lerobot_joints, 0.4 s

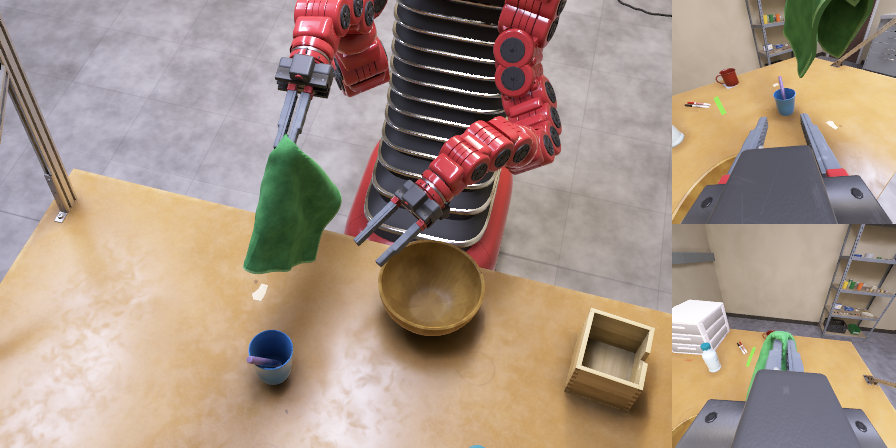R joints 17 25 -27 26 -35 -33 -12, 768 -141 475, 96 4 -26, 4 -100 -1, 6. L joints -14 10 21 29 53 -22 4, 721 -10 187, 78 -52 -34, -55 -83 0, 48. Torso joints 546. Camera 1541 177 1409, -56 -17 -81, -29 96 0
{"right_j1.pos": 17.5, "right_j2.pos": 24.6, "right_j3.pos": -26.8, "right_j4.pos": 25.7, "right_j5.pos": -34.8, "right_j6.pos": -33.5, "right_j7.pos": -12.4, "right_grip.pos": 8, "left_j1.pos": -13.8, "left_j2.pos": 10.1, "left_j3.pos": 21.1, "left_j4.pos": 28.7, "left_j5.pos": 52.8, "left_j6.pos": -22.2, "left_j7.pos": 3.6, "left_grip.pos": 60, "t1.pos": 545.8}

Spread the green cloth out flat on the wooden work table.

{"right_j1.pos": 17.5, "right_j2.pos": 24.7, "right_j3.pos": -26.8, "right_j4.pos": 25.7, "right_j5.pos": -34.8, "right_j6.pos": -33.4, "right_j7.pos": -12.3, "right_grip.pos": 9, "left_j1.pos": -13.8, "left_j2.pos": 10.0, "left_j3.pos": 21.1, "left_j4.pos": 28.7, "left_j5.pos": 52.8, "left_j6.pos": -22.1, "left_j7.pos": 3.5, "left_grip.pos": 60, "t1.pos": 545.8}
